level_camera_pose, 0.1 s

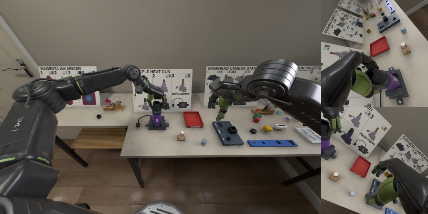R 223 301 318, 0 100 1, 2 -1 100, 56, tips 15 11 124, 23 82 125, 6 82 125, -10 40 66, -22 39 60. L -20 384 451, -1 100 0, -97 -1 -25, 35, tips 15 -20 124, 24 -70 125, 6 -72 125, -10 -40 64, -21 -39 58. Base. Camera 552, 0 65 76, 100 0 0
R556575330500600501502499600056t500500500i500500500m500500500r500500500l500500500 L495596363499600500403499475035t500500500i500500500m500500500r500500500l500500500 B500500500

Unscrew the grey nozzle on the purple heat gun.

L495596363499600500417499444020t502470491i498517495m500518494r500500497l501500499
